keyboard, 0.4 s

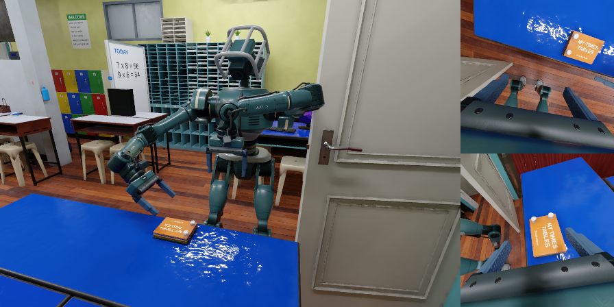R -228 435 702, 74 64 -19, -25 0 -97, 110. L -8 325 735, 0 100 0, -98 0 20, 110. Base. Camera 540, 0 33 94, 100 -1 0

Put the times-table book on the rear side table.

R> d16 f43 s26
